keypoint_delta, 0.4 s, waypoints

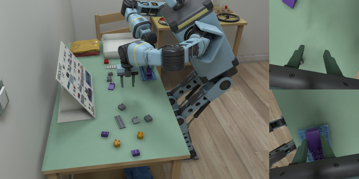R 78 830 1396, 1 100 0, -99 1 -11, 31. L -48 804 1198, -1 100 0, 99 1 12, 48. Base. Camera 893, -1 57 82, 100 1 0

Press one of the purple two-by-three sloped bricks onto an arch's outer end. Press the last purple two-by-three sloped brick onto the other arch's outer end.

R501509500469500497529500504 L501500501498501499498500499 B500500500
